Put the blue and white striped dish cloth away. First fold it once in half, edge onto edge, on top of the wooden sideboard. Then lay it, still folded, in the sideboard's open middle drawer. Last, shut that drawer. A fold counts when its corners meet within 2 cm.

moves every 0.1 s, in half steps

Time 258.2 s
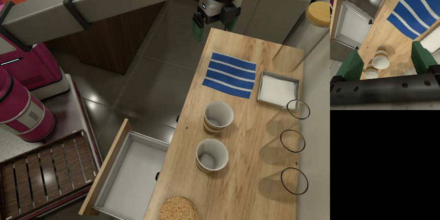C562 R536605369500600500590500543094e512564369

R498498498
R500514520503506494500
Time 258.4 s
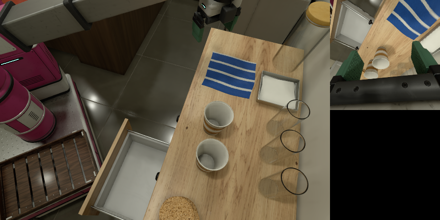C562 R536605369500600500590500543094e512564369

R500538552509518485500
R501558576514526481500
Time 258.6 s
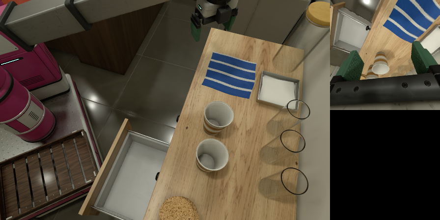C562 R536610376506600504593493536094e510567373

R501562582516528479500
R501564582516526479500
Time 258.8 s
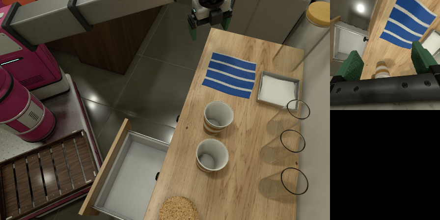C562 R536617385514599508595484525094e506574378

R501562584516526477500
R501562582514528477500
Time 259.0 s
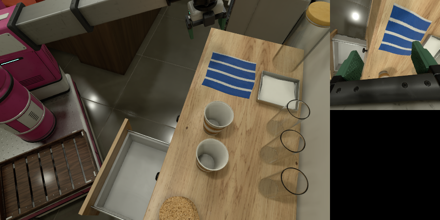C562 R536624394523597512596475515094e502581384

R501560582514528479500
R501544560513520483500
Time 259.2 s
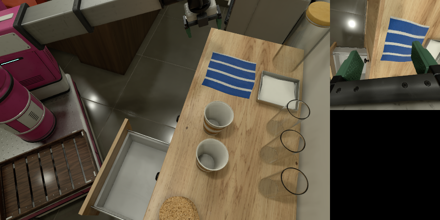C562 R536631402531594514595468505094e498588391

R500520528
R498500502
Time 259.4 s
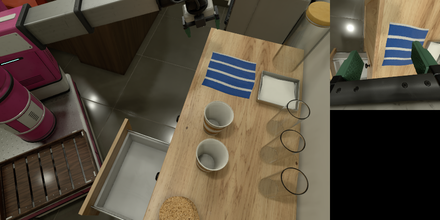C562 R537632404534593514594466502094e496592394

R498496496500500500500
hold
R503516488495510494500
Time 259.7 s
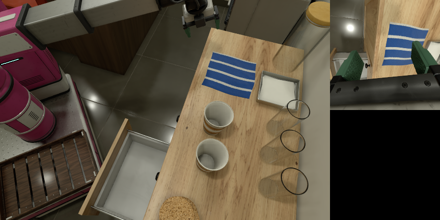C562 R536632404534593514594466502094e495592394

R510544473490526483500
R511564463486538475500
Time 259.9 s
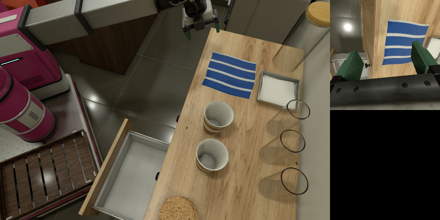C562 R538637401539592508592461496094e494597395

R511568459483542471500
R511568459483542471500
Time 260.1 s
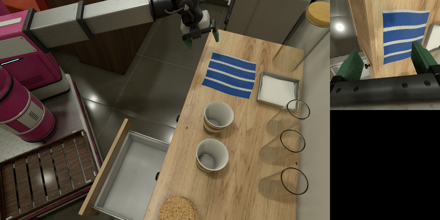C562 R539644397548587497586452485094e490605396

R511568459483542471500
R507550467488530479500
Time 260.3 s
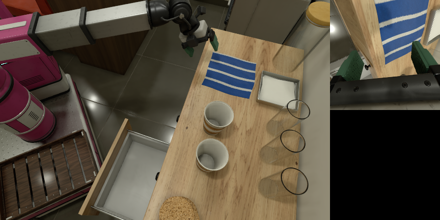C562 R540652393555582484578442475094e488614398

R503522484493514491500
hold
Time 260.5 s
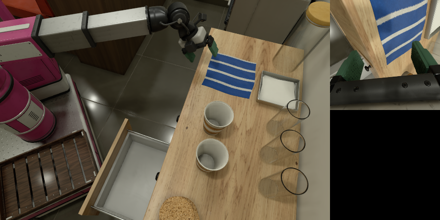C562 R541655391558579479574439473094e487618398

hold
R500496498
hold
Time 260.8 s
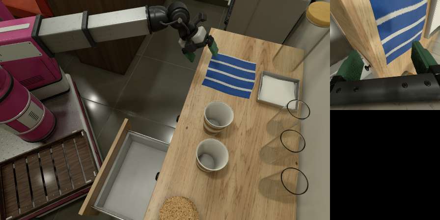C562 R541655391558579478574438473094e488618399

hold
R498494496
hold
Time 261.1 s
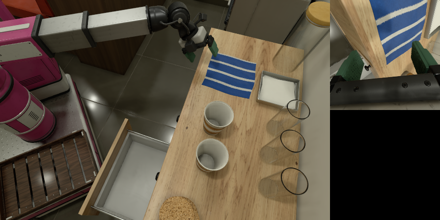C562 R541654391558579478574438473094e488618398

hold
R500504496
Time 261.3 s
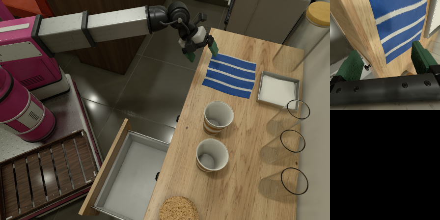C562 R541654391558579478574438473094e488618398

R503538494502502504500
R509572489503500506500
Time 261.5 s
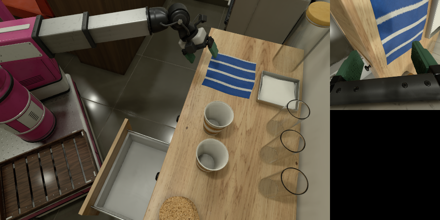C562 R541657391557579478574439472094e488620398

R509582489503500508500
R505570490503500506500
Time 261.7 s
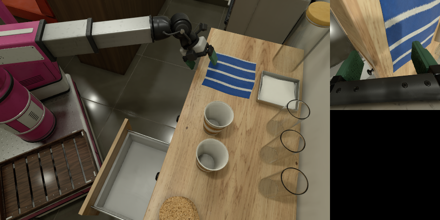C562 R542667389555581479576441472094e490628397

R501550494502500504500
R500530498
